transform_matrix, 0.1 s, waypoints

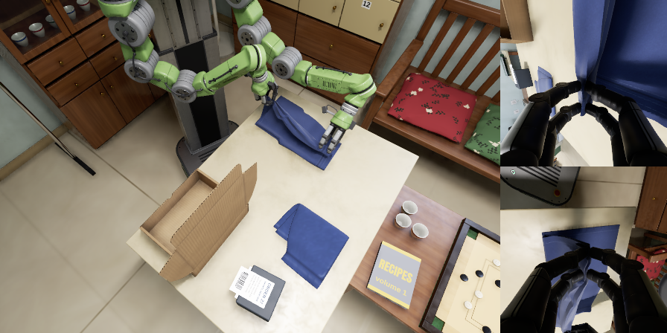R 305 179 125, -5 30 -95, -38 88 30, 1, tips 17 -2 146, 18 15 146, -18 10 147, -18 -7 146. L 598 264 73, 26 -65 -72, -27 66 -70, 0, tips 18 6 146, 18 -10 146, -18 -8 147, -18 9 146. Base. Camera 1013 -285 995, -46 24 -86, 49 87 -2
right matrix: -0.923 -0.380 -0.055 0.305 -0.378 0.875 0.302 0.179 -0.067 0.299 -0.952 0.125; gripper: 0.001; thumb: 0.017 -0.002 0.146; index: 0.018 0.015 0.146; middle: -0.018 0.010 0.147; ring: -0.018 -0.007 0.146
left matrix: -0.929 -0.268 0.257 0.598 -0.371 0.664 -0.650 0.264 0.004 -0.698 -0.716 0.073; gripper: 0.000; thumb: 0.018 0.006 0.146; index: 0.018 -0.010 0.146; middle: -0.018 -0.008 0.147; ring: -0.018 0.009 0.146
base: 0.000 0.000 0.000

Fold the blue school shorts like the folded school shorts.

right matrix: -0.926 -0.371 -0.070 0.301 -0.372 0.867 0.331 0.188 -0.062 0.333 -0.941 0.121; gripper: 0.000; thumb: 0.018 0.024 0.129; index: 0.018 -0.024 0.122; middle: -0.018 -0.028 0.121; ring: -0.018 0.031 0.120
left matrix: -0.931 -0.261 0.256 0.596 -0.365 0.658 -0.659 0.269 0.004 -0.707 -0.707 0.070; thumb: 0.018 -0.021 0.129; index: 0.018 0.028 0.121; middle: -0.018 0.030 0.120; ring: -0.018 -0.029 0.121
base: 0.000 0.001 0.000
